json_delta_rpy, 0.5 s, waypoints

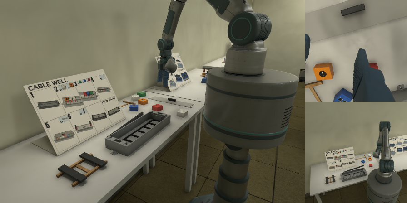R 539 -75 137, -1 -1 -100, -94 35 0, 68. Base. Camera -299 871 469, 67 -66 -34, -70 -71 0

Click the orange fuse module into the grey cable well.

{"arm": {"position": {"x": 72.7, "y": 93.5, "z": -46.0}, "rotation": {"roll": 0.2, "pitch": -0.3, "yaw": 22.0}, "grip": 0.71}, "base": {"forward": 0.1, "left": -0.2, "turn_left": 0.0}}
